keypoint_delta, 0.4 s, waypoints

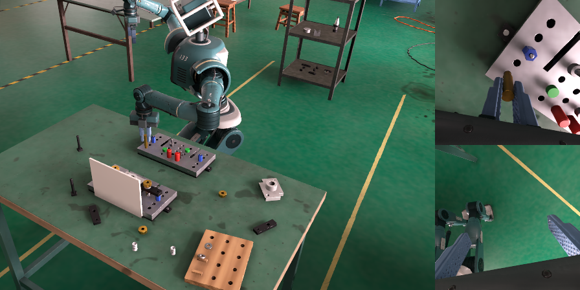R -417 737 2071, 0 100 0, -34 0 94, 110. L -251 925 1387, 0 100 0, 100 0 -9, 15. Base. Camera 1003, 3 56 83, 100 -5 0

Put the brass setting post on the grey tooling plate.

R500500500 L499510500486500502516500499 B500500500
